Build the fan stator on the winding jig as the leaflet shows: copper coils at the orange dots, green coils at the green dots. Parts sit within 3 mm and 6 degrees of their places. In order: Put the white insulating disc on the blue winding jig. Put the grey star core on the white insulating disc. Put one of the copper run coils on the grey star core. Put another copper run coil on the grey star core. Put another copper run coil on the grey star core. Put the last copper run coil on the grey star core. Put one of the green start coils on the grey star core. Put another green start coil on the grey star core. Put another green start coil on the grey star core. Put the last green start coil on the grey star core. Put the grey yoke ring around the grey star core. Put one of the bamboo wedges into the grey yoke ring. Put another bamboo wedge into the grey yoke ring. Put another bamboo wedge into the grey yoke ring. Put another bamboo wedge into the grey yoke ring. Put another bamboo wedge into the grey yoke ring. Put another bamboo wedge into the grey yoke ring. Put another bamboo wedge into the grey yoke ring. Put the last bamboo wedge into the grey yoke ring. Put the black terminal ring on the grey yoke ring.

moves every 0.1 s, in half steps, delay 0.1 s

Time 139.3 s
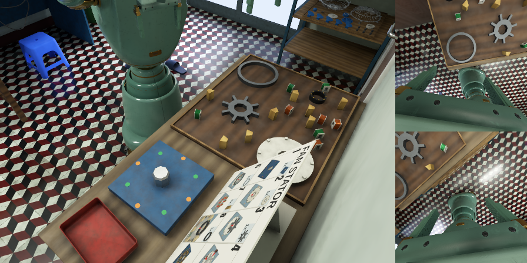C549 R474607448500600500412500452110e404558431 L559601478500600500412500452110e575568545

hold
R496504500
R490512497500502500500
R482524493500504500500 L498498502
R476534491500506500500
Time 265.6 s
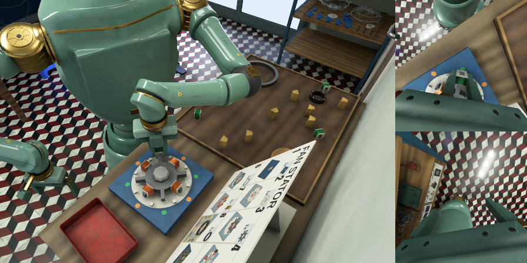C549 R385709361500600500400500502110e330607359 L476658366500600500599500515023e537618401

hold
hold
L500500500
L500500498
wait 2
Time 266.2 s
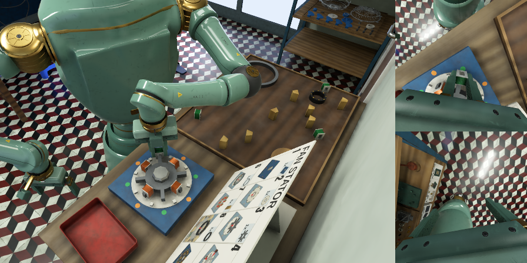C549 R385709361500600500400500502110e330607359 L476658366500600500599500515023e537618401

L500500500
L500500498
hold
L500500498
L500500496
L500500494
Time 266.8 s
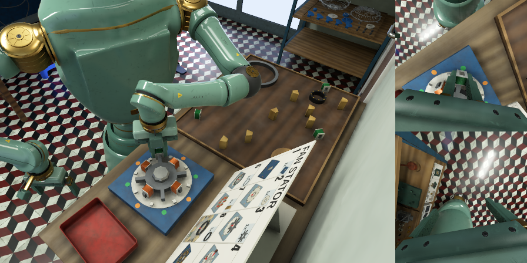C549 R385709361500600500400500502110e330607359 L476658365500600500599500515023e537618401

L500500494
L500500494
L502502492
L502502492
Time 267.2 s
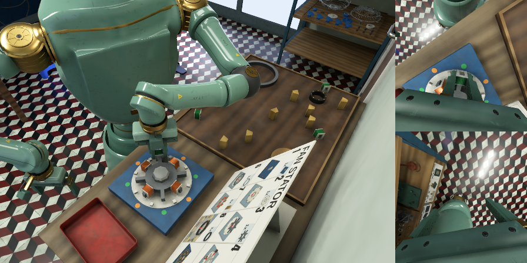C549 R385709361500600500400500502110e330607359 L476658364500600500599500515023e536618401

L500502492
L500500492
L500500492
L500500492
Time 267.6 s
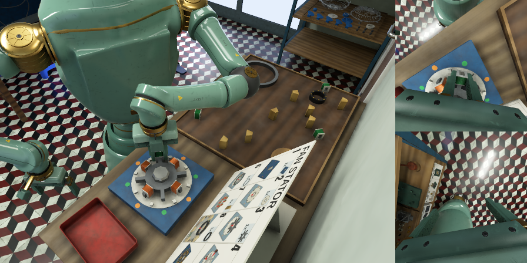C549 R385709361500600500400500502110e330607359 L477658362500600500599499515023e536618400

L500500492
L502500492e494508500
L502500494
L500500496
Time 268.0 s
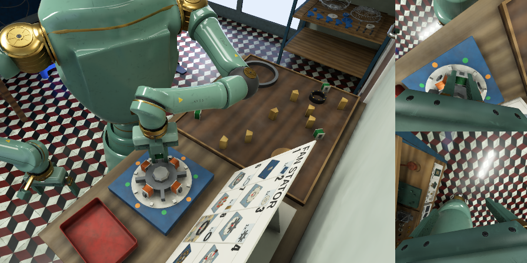C549 R385709361500600500400500502110e330607359 L477658360500600500599500515023e535619400

L500500496
hold
hold
hold
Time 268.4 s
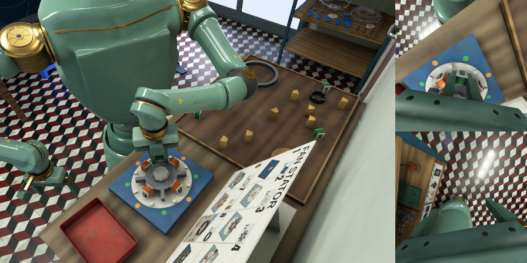C549 R385709361500600500400500502110e330607359 L477658359500600500599500515023e534619400

L500500500500500500515
L500500500500500500507
hold
hold
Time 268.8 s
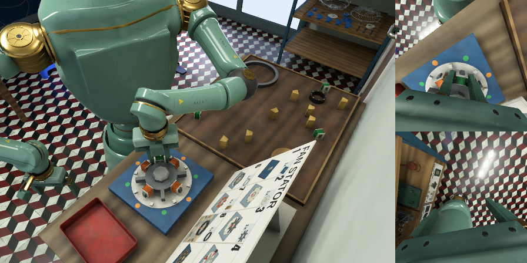C549 R385709361500600500400500502110e330607359 L477658359500600500599500515030e534619400

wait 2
L500498502
L500496502
L500492500
L500486500
L500480500
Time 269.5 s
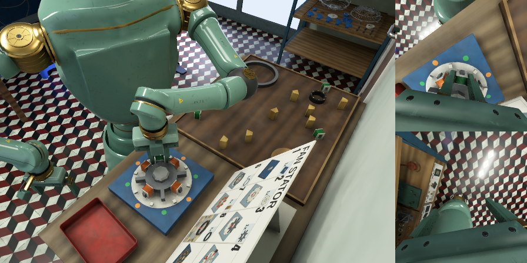C549 R385709361500600500400500502110e330607359 L477657359500600500599500515030e535618399

L500474502
L500472502
L500472502
L500474502
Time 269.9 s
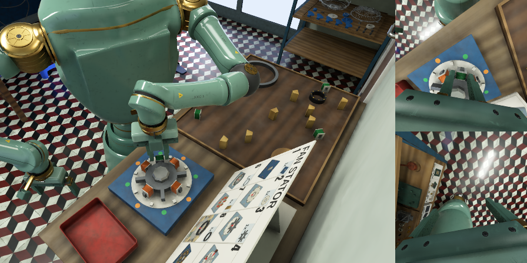C549 R385709361500600500400500502110e330607359 L477651359500600500599500515030e535613398

L500476500
L500484500
L500492500
hold
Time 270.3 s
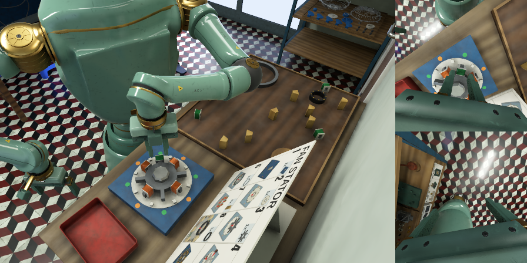C549 R385709361500600500400500502110e330607359 L477648359500600500599500515030e536610398

hold
hold
L504500506500496500500
L511500511500492500500
L523498515500488500500
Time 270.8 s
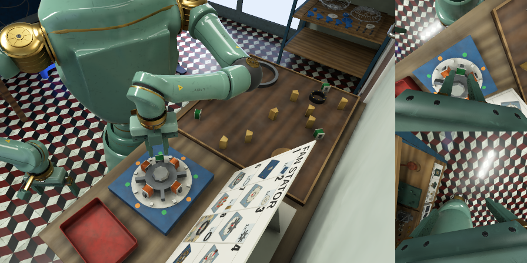C549 R385709361500600500400500502110e330607359 L478647360500600500599500517030e537609399

L533496520500482500500
L543494524500476500500
L552494529500472500500e548492535
L562496534500468500500e554494543
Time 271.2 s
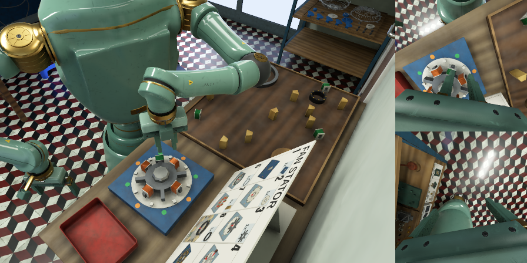C549 R385709361500600500400500502110e330607359 L485647364500600500595500531030e546608404

L566500538500464500504e557492549
L568500540500464500500e557488555
L568498540502464500497e553488559
L566498540502462500500e549488561
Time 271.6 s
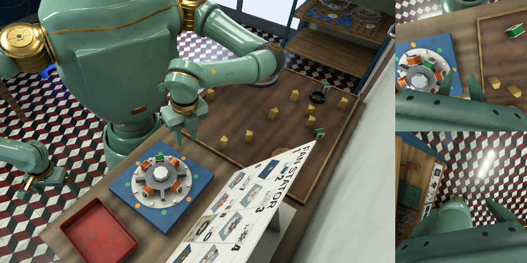C549 R385709361500600500400500502110e330607359 L497647371500600499586500551034e555606413

L566498542500462498500e547488563
L566498540500464498500
L564498536502464500500
L566498534502462500500
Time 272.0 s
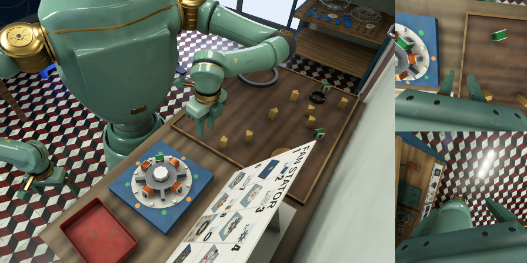C549 R385709361500600500400500502110e330607359 L511646380501600499569500573031e565604427

L568498536500462500505
L570498538500464500500
L570498540500464500496
L564500540502464500500
